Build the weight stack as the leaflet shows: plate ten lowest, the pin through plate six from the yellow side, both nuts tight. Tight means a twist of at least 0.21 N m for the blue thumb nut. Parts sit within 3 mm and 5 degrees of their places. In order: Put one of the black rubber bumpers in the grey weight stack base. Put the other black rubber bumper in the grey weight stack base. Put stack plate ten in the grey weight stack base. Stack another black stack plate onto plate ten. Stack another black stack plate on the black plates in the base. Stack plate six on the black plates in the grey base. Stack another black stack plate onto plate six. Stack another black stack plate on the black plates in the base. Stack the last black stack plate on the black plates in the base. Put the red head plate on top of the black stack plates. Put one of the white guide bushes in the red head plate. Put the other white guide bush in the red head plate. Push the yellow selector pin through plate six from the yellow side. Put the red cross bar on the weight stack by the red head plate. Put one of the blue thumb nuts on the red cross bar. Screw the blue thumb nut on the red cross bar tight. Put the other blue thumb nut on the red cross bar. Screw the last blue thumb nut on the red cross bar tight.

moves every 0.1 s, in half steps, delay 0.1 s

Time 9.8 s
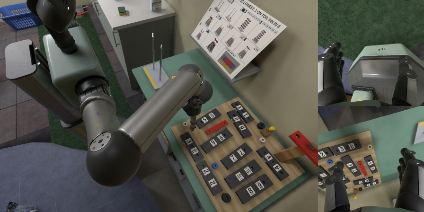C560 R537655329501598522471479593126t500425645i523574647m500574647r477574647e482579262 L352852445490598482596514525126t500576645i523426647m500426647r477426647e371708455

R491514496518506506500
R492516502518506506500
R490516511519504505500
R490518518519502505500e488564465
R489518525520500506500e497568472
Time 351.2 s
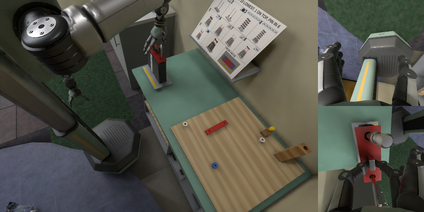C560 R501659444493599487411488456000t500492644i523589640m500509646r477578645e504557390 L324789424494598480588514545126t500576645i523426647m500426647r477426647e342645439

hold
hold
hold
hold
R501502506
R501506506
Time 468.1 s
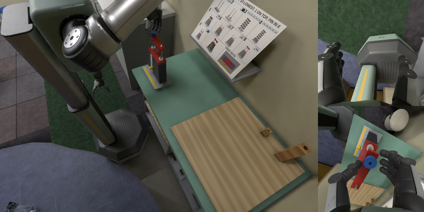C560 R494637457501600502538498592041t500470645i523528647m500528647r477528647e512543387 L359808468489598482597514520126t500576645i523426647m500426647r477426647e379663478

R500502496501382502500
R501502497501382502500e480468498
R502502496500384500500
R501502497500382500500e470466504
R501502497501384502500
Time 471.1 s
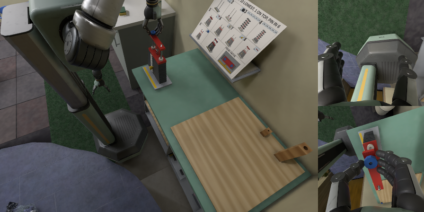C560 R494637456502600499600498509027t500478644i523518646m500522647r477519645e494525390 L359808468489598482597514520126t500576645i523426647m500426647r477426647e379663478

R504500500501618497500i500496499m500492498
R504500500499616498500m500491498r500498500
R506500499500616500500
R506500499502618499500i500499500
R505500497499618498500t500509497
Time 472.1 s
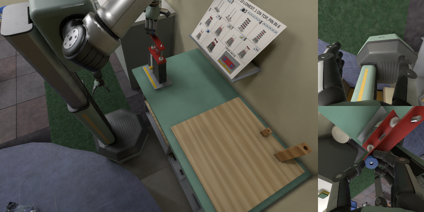C560 R494637457498600498450498413027t500478645i523514645m500523647r477516646e510541388 L359808468489598482597514520126t500576645i523426647m500426647r477426647e379663478

R502498496499616498500t500504498r500502500e513520499
R502498496500616500500t500504499m500493498e506508499
R500500496500616500500m500492498r500501500e501498497
R500500496500618500500t500506499i500499500m500491498r500499500
R501500497500618500500t500507498e500502500
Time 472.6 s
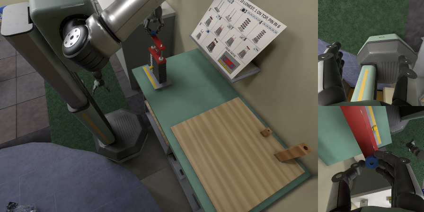C560 R494637457498600501400498504028t500478645i523516645m500523647r477517646e514546386 L359808468489598482597514520126t500576645i523426647m500426647r477426647e379663478

R499500498500618500500r500498500e492488502
R499500498500616500500i500499500m500492498e492488502
R499500498500616500500t500505498e495492503
R499500498500616500500t500504499i500501500m500493498r500501500e491490505
R500500500500618500500e491492505
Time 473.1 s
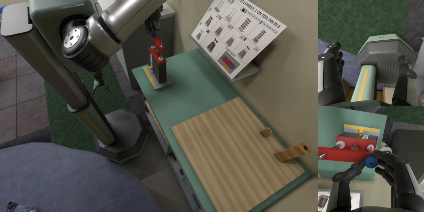C560 R494637456500600502458498591027t500478645i523515645m500523647r477515646e513545386 L359808468489598482597514520126t500576645i523426647m500426647r477426647e379663477

R500500500500618500500t500504499m500494498e490492506
R500500500500616500500i500501501m500494498e492494507
R500500500500610500500t500504499m500495499
R500500500502568499500t500502500i500499500m500499500
R502500499502526499500t500501500i500500499m500501500
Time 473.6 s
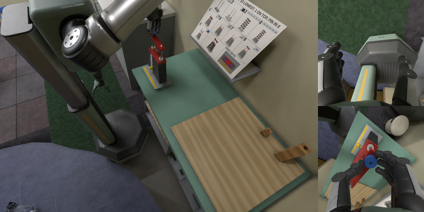C560 R494637456502600501556498583028t500476646i523516646m500522647r477517646e513546387 L359808468489598482597514520126t500576645i523426647m500426647r477426647e379663477

Rt500500499r500501500
R499502498t500500499i500502500m500502500
Rt500500499i500502500m500502500r500502500
Rt500498499i500504500m500504500r500504500
Rt500494500i500509501m500506500r500509501
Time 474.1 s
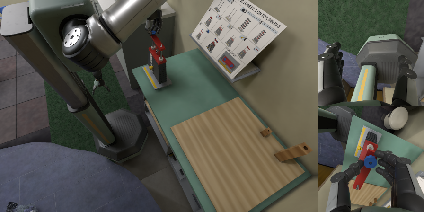C560 R494637457502600502560497580033t500474645i523518645m500524647r477519646e514546387 L359808468489598482597514520126t500576645i523426647m500426647r477426647e379663477

Rt500493500i500509501m500504500r500509501
Rt500496500i500507501
Rt500499499m500500499
Rt500501500i500502500
Rr500501500
Ri500501500
hold
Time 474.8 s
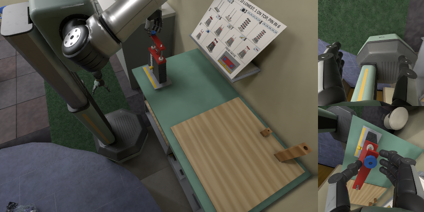C560 R494637457502600502560497580040t500470645i523527646m500528646r477528647e514546387 L359808468489598482597514520126t500576645i523426647m500426647r477426647e379663477

hold
R501502497500452500500e487480501
R501504497500402500500
R501502497500382500500
R502502496500384500500e481468500
R502502496500384500500
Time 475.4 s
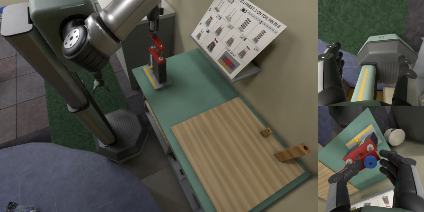C560 R494637457501600502485498599040t500470645i523527646m500528646r477528647e511541386 L359808468489598482597514520126t500576645i523426647m500426647r477426647e379663478

R501502497500382500500e476466503
R499502498499384503500
R502502499501384502500
R503502498500384500500e466468506
R502502496500382500500
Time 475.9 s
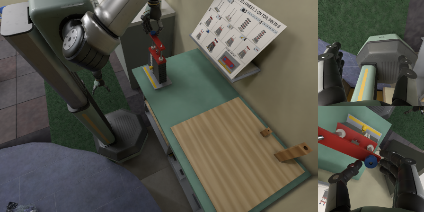C560 R494637457498600501405498532040t500470645i523527646m500528646r477528647e505534387 L359808468489598482597514520126t500576645i523426647m500426647r477426647e379663477

R499502498500384500500
R501502497501384502500e461468512
R501502497501384502500
R501502497501384502500
R501502497500384500500
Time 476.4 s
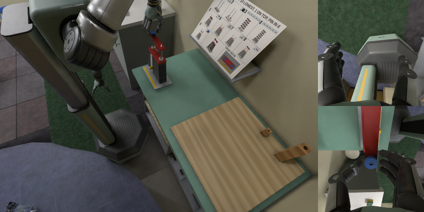C560 R494637457498600499428497431040t500470645i523527646m500528646r477528647e496527389 L359808468489598482597514520126t500576645i523426647m500426647r477426647e379663478

R501502497502384499500e452472513
R501502497501384502500e466482509
R501502497501382502500e489496504
R501502497501382502500e501502502
R501502497501384502500e503502501
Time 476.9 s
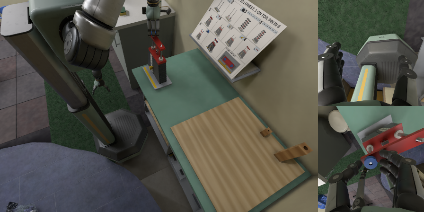C560 R494637457500600497529498404040t500470645i523527646m500528646r477528647e491524391 L359808468489598482597514520126t500576645i523426647m500426647r477426647e379663478

R501502497501384502500e497498502
R501502497500384500500e494496501
R501502497502382499500e493494500
R501502497501382502500t500502500i500499500m500499500r500498500e488492500
R501502497501384502500t500505500i500496500m500496500r500495500e495494499
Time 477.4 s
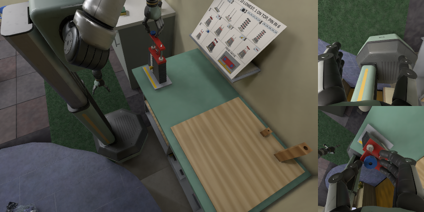C560 R494637457502600499598498482040t500470645i523527646m500528646r477527647e490523391 L359808468489598482597514520126t500576645i523426647m500426647r477426647e379663477

R501502497500392500500t500505500
R501502497500430500500t500505500i500496500m500496500r500495500
R501502497500476500500t500505500i500496500m500496500r500495500
Rt500505500i500496500m500496500
R503502498500508500500t500501500i500499500m500499500r500499500
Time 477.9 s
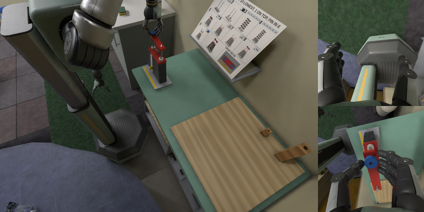C560 R494637457503600500594498533029t500476645i523522646m500523646r477520647e488522391 L359808468489598482597514520126t500576645i523426647m500426647r477426647e379663477

R502502499500548500500t500505498m500498499r500499499e530518496
R502502499500592500500t500510497i500498499m500496499r500497499
R504502500500614500500t500513495i500495498m500494498r500495498
R504500500501618497500
R504500500501618497500t500513495i500496499m500493498r500496499
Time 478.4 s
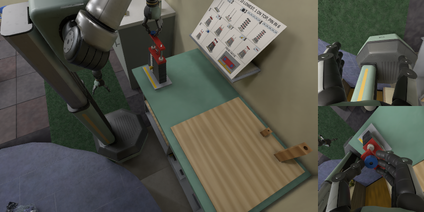C560 R493637457502600498590498457027t500478645i523518645m500523646r477516645e498528390 L359808468489598482597514520126t500576645i523426647m500426647r477426647e379663477

R506500499500618500500t500512496m500492498
R506500499500618500500
R505500497499620498500
R507500496499618498500
R505500497500618500500
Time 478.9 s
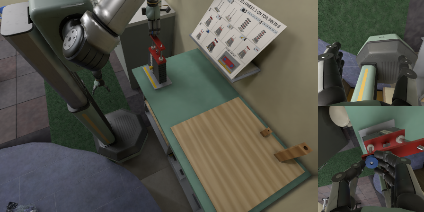C560 R494637457499600497503497400027t500479644i523516644m500523646r477514645e506537389 L359808468489598482597514520126t500576645i523426647m500426647r477426647e379663477

R504498495500618500500t500510497e514518496
R503498493500618500500t500509497i500501501r500501500
R503498493499618498500
R501500495499620498500t500509497m500492498
R501498495500616500500t500508497e506508499
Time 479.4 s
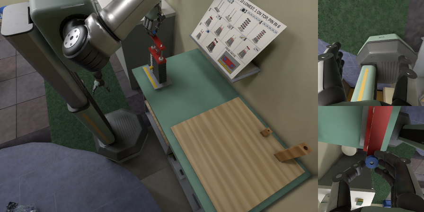C560 R494637457498600499413498452027t500479645i523517645m500524647r477514645e513545387 L359808469489598482597514520126t500576645i523426647m500426647r477426647e379663478

R500498496500618500500r500500501e501496497
R500498496500618500500t500508498e501502502
R498500497500616500500e500500500
R498500497500618500500m500491498e494490501
R496498498500618500500t500507498e494492501
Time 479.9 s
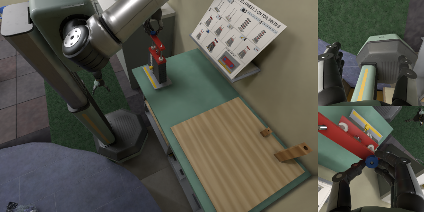C560 R494637456498600502417498556027t500479645i523517645m500524647r477515646e514546386 L359808468489598482597514520126t500576645i523426647m500426647r477426647e379663477

R497500499500618500500t500506498i500501500m500492498r500501500e493492504
R497500499500618500500t500506498m500494498e490488506
R498500501500616500500t500505498e490490506
R498500501500616500500r500501500e490492506
R500500500500618500500e491494508
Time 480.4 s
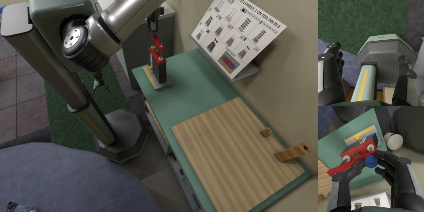C560 R494637456501600502511498599028t500477645i523518645m500522647r477516646e513545386 L359808468489598482597514520126t500576645i523426647m500426647r477426647e379663478

R500500500500610500500m500496499
R500500500502568499500t500502500m500499500
R501500502502526499500t500500499m500501500
Rt500499500i500501500m500501500
Ri500502500m500502500r500501500
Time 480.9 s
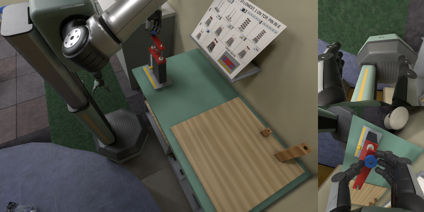C560 R494637456502600502560498580030t500475645i523518645m500523647r477516646e513546387 L359808468489598482597514520126t500576645i523426647m500426647r477426647e379663478

Rt500499500m500502500r500502500
Rt500498500i500504500m500504500r500504500
Rt500494499i500507500m500506500r500509500
Ri500507501m500504500r500509501
Rt500497500i500506501m500502500r500508501
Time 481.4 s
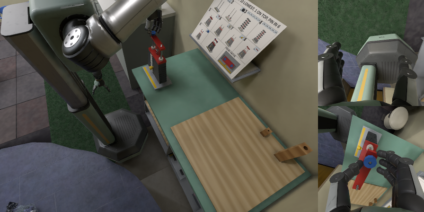C560 R494637457502600502560497580040t500471645i523524646m500528647r477523646e513546387 L359808468489598482597514520126t500576645i523426647m500426647r477426647e379663478

Rt500499500
Rm500499500
hold
Rt500501500
hold
R501502497500492500500
R501502497500454500500
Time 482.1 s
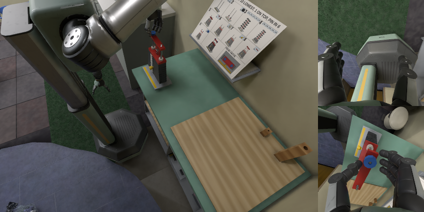C560 R494637457502600502558497581040t500470645i523527646m500528647r477528647e513546387 L359808468489598482597514520126t500576645i523426647m500426647r477426647e379663478

R500502496500412500500e486472499
R501502497500392500500
R501502497500388500500
R501502497501388502500e478470499
R501502497501388502500
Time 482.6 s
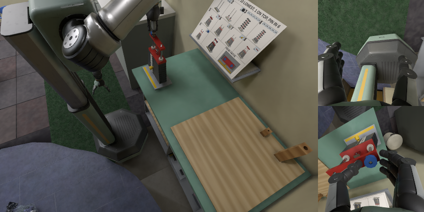C560 R494637457500600503468498595040t500470645i523527646m500528647r477528647e510540386 L359808468489598482597514520126t500576645i523426647m500426647r477426647e379663477

R501502497500388500500
R501502497500388500500e472470508
R501502497500388500500
R501502497500388500500
R501502497501388502500e467470511
